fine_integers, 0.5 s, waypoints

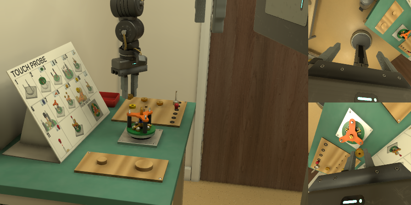R 464 -340 140, 0 0 -100, 87 50 0, 25. L 365 127 452, 0 0 -100, 0 -100 0, 110. Camera 638 967 592, -18 -92 -34, -98 18 3
46384,-33987,13993,15738,27181,-30,2478,36533,12720,45223,-31412,-15,5,11000

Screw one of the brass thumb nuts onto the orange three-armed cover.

46424,-32611,12975,13291,28476,77,1504,36529,12767,45226,-31421,-44,3,11000
